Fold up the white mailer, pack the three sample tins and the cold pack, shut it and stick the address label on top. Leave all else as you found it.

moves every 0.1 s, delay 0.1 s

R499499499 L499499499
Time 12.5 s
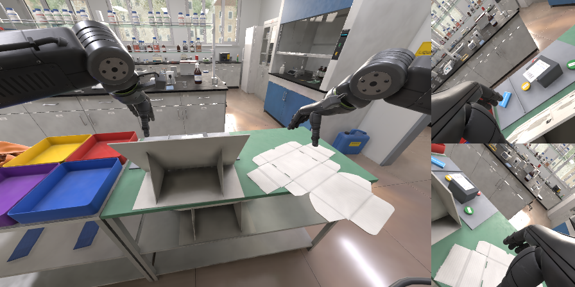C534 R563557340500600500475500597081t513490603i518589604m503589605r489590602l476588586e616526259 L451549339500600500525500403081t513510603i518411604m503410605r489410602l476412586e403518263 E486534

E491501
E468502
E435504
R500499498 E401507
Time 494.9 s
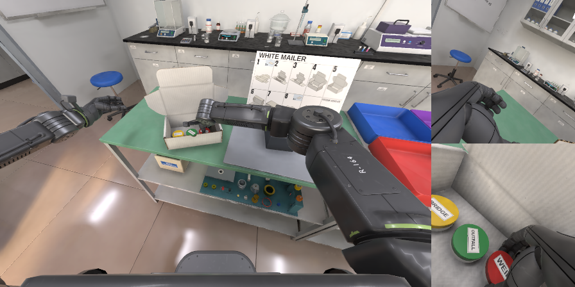C548 R485616367500600500482500598046t513508605i518566605m503567605r490562602l477561591e555559308 L408578365575529559562498422053t513494604i518428605m503428605r490428602l477426592e372556249 E500548

Rt500498500i500502500m500503500r500503500l500503500
Rt500494500i500507500m500508500r500509500l500509500
Rt500493500i499510500m500512500r500514500l501513500
Rt499495500m500508500l500513499
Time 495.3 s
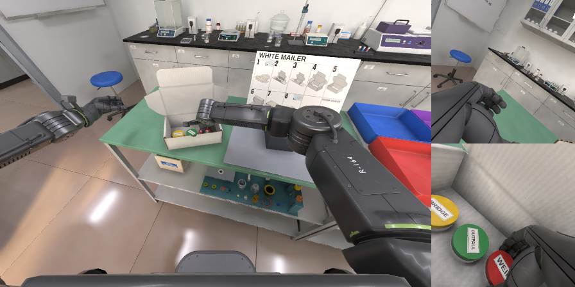C548 R485616367500600500482500598055t513504605i518571605m503573605r490569602l477568592e555559308 L408578365575529559562498422053t513494604i518428605m503428605r490428602l477426592e372556249 E500548

Rt499498500m500505500
R501498499i500501500m500501500
R501495499t500501500m500499500
R501490499
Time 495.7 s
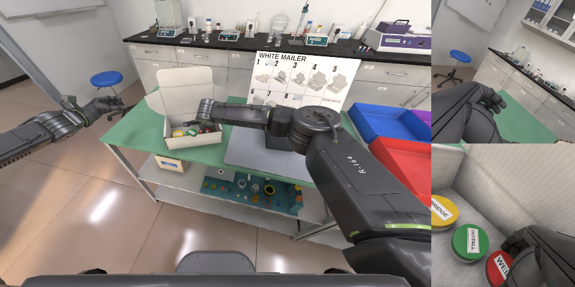C548 R485616367500600500482500598065t513501605i518577605m503579605r490578602l477578590e555559308 L408578365575529559562498422053t513494604i518428605m503428605r490428602l477426592e372556249 E500548

R501485499
R501480499
R501477499
R502476499i500499500r500498500l500499500
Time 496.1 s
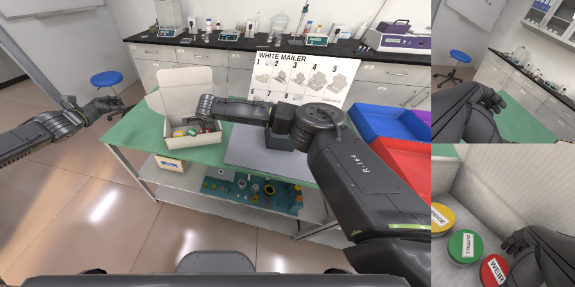C548 R485610367500600500482500598064t513501605i518577605m503578605r490578602l477578590e556556308 L408578365575529559562498422053t513494604i518428605m503428605r490428602l477426592e372556249 E500548

R502477499t500506500i500496500m500498500
R503474498t500508501i500495501
R506466497t500504500i500498500r500501500l500501500
R514459494t500497500i500502500m500501500l500502500e514477498
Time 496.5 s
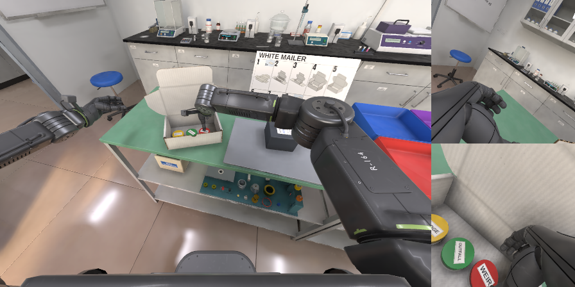C548 R485602367500600500482500598055t513507605i518573606m503576605r490576602l477578590e557552308 L408578365575529559562498422053t513494604i518428605m503428605r490428602l477426592e372556249 E500548

R526457490t500494500i500505500m500502500r500502500
R538463483t500494500i500505500m500503500r500502500l500501499e539473491
R546474476500499500500m500502500
R551483470t500497500r500502500l500503499e554481483
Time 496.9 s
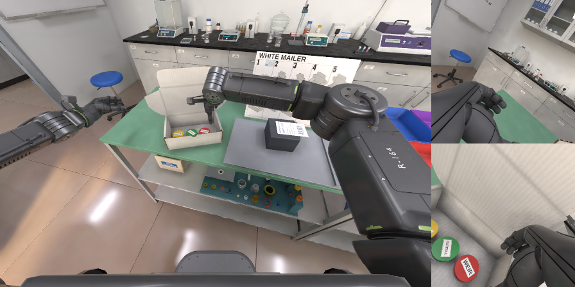C548 R496589363500600501481499598065t513501605i518578606m503579605r489579602l477577591e569544305 L408578365575529559562498422053t513494604i518428605m503428605r490428602l477426592e372556249 E500548

R552489466499498500500i500501500m500501500
R553492465499498500500i500501500m500501500
R554495466498497500500i500501500m500501500r500501500e554496472
R555496469499497500500t500499500i500502500m500502500r500502500l500501499
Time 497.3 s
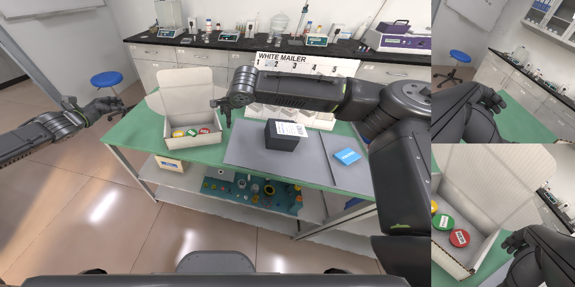C548 R513586352499600501479499598068t513499605i518580606m503580605r489580602l477581589e588541298 L408578366575529559562498422053t513494604i518428605m503428605r490428602l477426592e372556249 E500548

R557498472499497500500i500501500
R559498476499497500500t500498500i500501500l500502499
R561498480499497500500m500501500
R562499483499497500500i500501500m500501500r500501500e542506456
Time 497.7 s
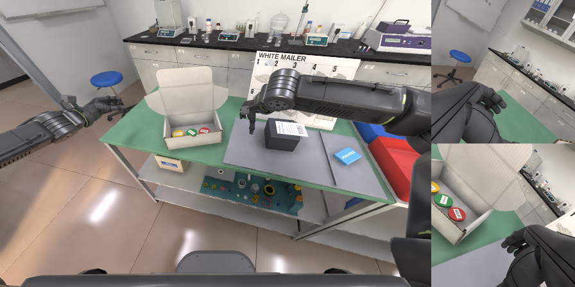C548 R531585344499600501476499597072t512497605i518581606m503581605r489582602l477580590e605542285 L408578366575529559562498422053t513494604i518428605m503428605r490428602l477426592e372556249 E500548

R562500485499497499500i500501500
R562501485499497499500t500499500i500502500m500501500r500502500l499502499
R562501486499496500500i500501500m500501500
R561501487499496500500t500499500i500501500m500502500l499503499
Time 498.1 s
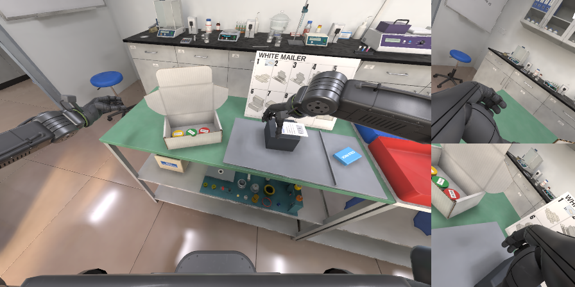C548 R552585339499600500472499596074t512496605i518583605m503582605r489583602l477581589e618545269 L408578366575529559562498422053t513494604i518428605m503428605r490428602l477426592e372556249 E500548

R561500487499496500500l500503499
R561500488500496499500t500499500i500501500r500501500
R561500488500496499500m500501500
R561500489500496500500t500498500i500501500m500501500r500502500l500502499
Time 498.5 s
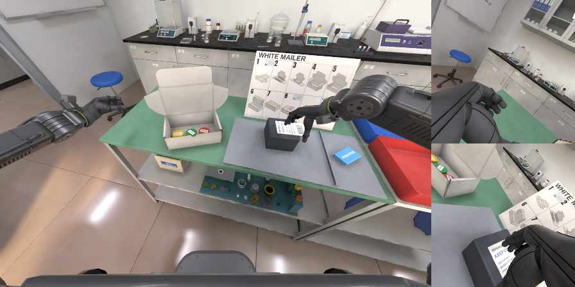C548 R572585336499600500467500594077t512495605i518584605m503584605r489584602l477583588e625549254 L408578366575529559562498422053t513494604i518428605m503428605r490428602l477426592e372556250 E500548

R560501490500496500500m500501500
R560501492500497500500i500501500m500502500
R561502493500496499500
R561504495500496499500t500499500i500501500r500501500
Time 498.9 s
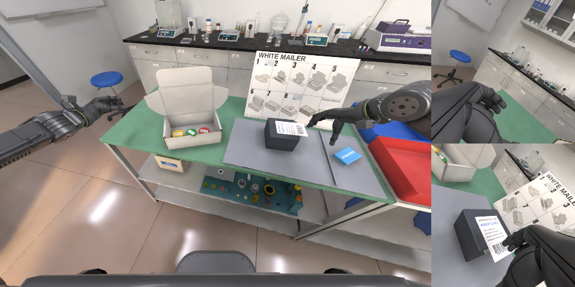C548 R592586333499600500463499593080t512494604i518586605m503586605r489586602l477585587e628552242 L408578366575529559562498422053t513494604i518428605m503428605r490428602l477426592e372556250 E500548

R561507496500496499500l500501500
R560510498500496500500t500499500i500501500m500501500r500502500
R559514498500496500500r500501500
R556519497500496499500t500499500i500501500m500501500r500501500l500502499
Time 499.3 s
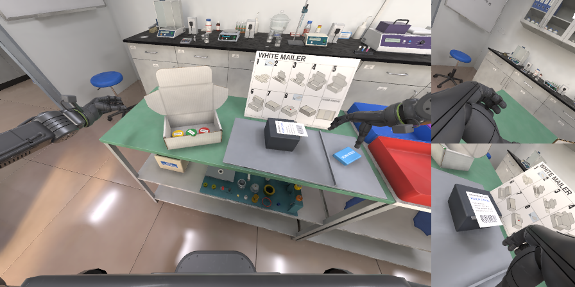C548 R610588333499600500459500591081t512492604i518586605m503586605r489587602l477585588e628553239 L408578366575529559562498422053t513494604i518428605m503428605r490428602l477426592e372556250 E500548

R550528497500497499500
R542534497
R529536498
R517530499
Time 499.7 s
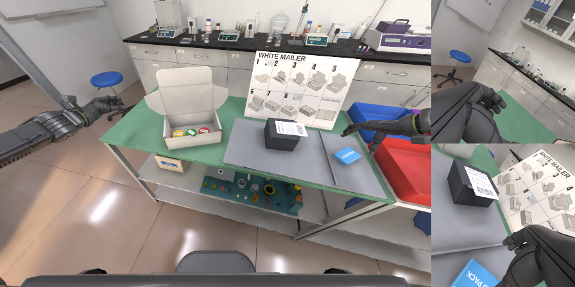C548 R627599332499600500456500590081t512492604i518587605m503587605r489588602l477587587e628554239 L408578366575529559562498422053t513494604i518428605m503428605r490428602l477426592e371556250 E500548

R508519500
hold
hold
hold
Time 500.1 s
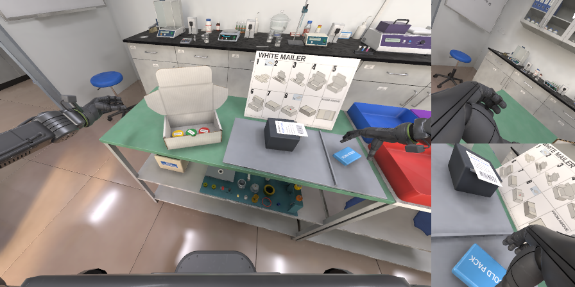C548 R629604332499600500456500590081t512492604i518587605m503587605r489588602l477587587e628554240 L408578366575529559562498422053t513494604i518428605m503428605r490428602l477426592e371556250 E500548

hold
hold
R499499499
R498499499
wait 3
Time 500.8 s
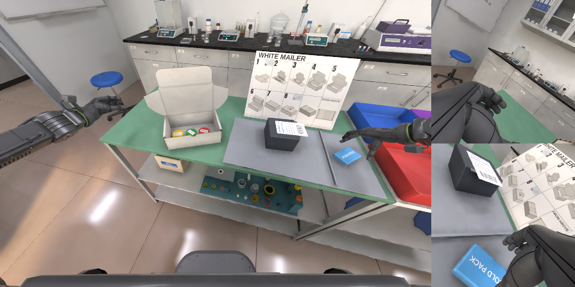C548 R629604332500600500456500590081t512492604i518587605m503587605r489588602l477587587e628554240 L408578366575529559562498422053t513494604i518428605m503428605r490428602l477426592e371556250 E500548

R500502499
R500506499i500499500r500499500l500499500
R499512499t500505501i500497501m500499500
R499516499t500501500i500499500r500499500l500499500
R499518499
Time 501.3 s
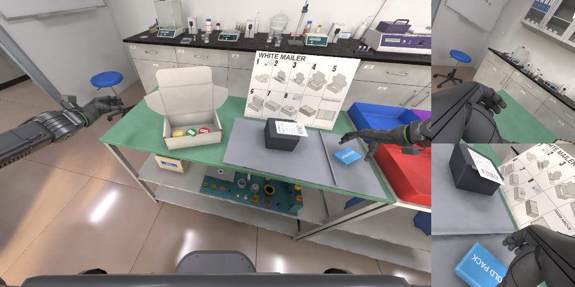C548 R629608332499600500456500590078t512495605i518585605m503586605r489587602l477585587e628555240 L408578366575529559562498422053t513494604i518428605m503428605r490428602l477426592e371556250 E500548

R499518499m500499500r500499500
R499516499
R499513499
hold
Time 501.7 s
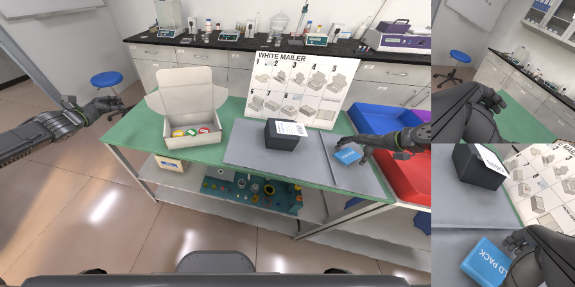C548 R628613332499600500456500590080t512493604i518586605m503586605r489586602l477585587e628555241 L408578366575529559562498422053t513494604i518428605m503428605r490428602l477426592e371556250 E500548

R499503499
hold
Rt500505501i500496501m500498500r500498500l500486505
Rt500507501i500494501m500496500r500496500l500483505
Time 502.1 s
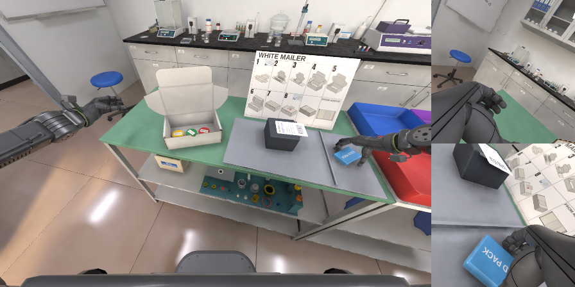C548 R628615332500600500456500590079t512494604i518585605m503585605r489585602l477582588e628555241 L408578366575529559562498422053t513494604i518428605m503428605r490428602l477426592e371556250 E500548

Rt500506500i500494500m500495500r500496500l500485504
Rt500504500m500495500r500496500l500492501
Rt500503500i500497500m500495500r500496500l500495500
Rt500504500i500496500m500495500r500496500l500496500
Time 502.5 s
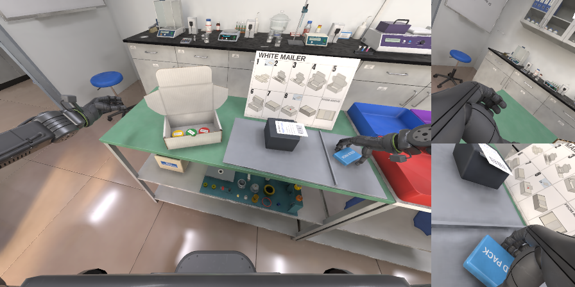C548 R628615332500600500456500590066t512501605i518578605m503579605r489580602l477566592e628555241 L408578366575529559562498422053t513494604i518428605m503428605r490428602l477426592e371556250 E500548

Rt500504500i500495500m500495500r500496500l500496500
Rt500504500m500495500r500496500l500495500
Rt500504500i500496500m500495500r500496500
Rt500504500i500495500m500495500r500495500l500495500
Rt500504500m500501500r500495500l500495500
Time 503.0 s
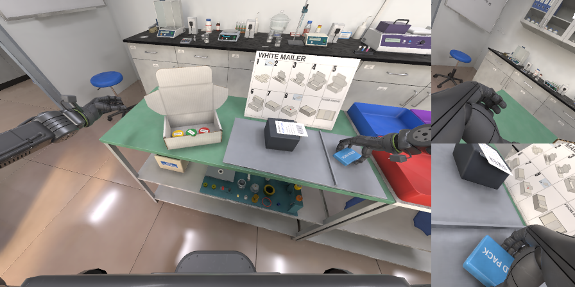C548 R628614332500600500456500590055t512506605i518573605m503573605r489574602l477560592e628555241 L408578366575529559562498422053t513494604i518428605m503428605r490428602l477426592e371556250 E500548

Rt500502500i500499500m500499500r500494500l500509500
Rt501511499i500495500m500497499l500512500
Rt501519498i499491500m500494499r500498500l500510500
Rt501522497i499489499m500494499r500498500
